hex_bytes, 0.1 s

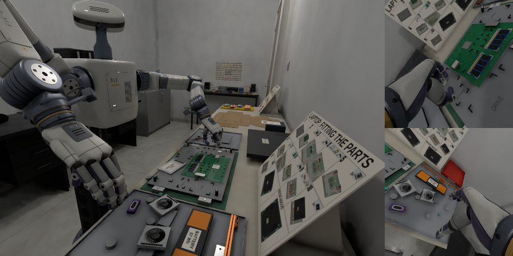R -182 230 319, 0 100 0, 94 0 -34, 96, tips 15 -12 123, 21 106 124, 4 106 125, -13 107 122, -28 104 102. L 101 351 827, 2 100 -1, -72 2 69, 16, tips 17 -25 107, 17 -69 108, 6 -44 74, -9 -40 66, -21 -39 59. Base. Camera 380, 1 30 95, 100 -3 0

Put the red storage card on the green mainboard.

8008008008008008000008008008008008008008008008008008008008008008007B088079880180081CD2D80180F7F5800800800800800800800800800800800800800800800
